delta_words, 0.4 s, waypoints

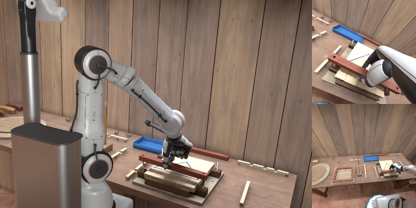R 96 663 1377, -16 98 9, 49 0 87, 11, tips 22 44 176, 22 89 178, 10 64 89, -15 61 79, -31 60 72. Base. Camera 790, 2 27 96, 100 -6 0

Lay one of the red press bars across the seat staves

R right 2 up 1 near 1 ccw 1 tipright 1 close 11t504533488i505466486m500500500r500500500l501500500
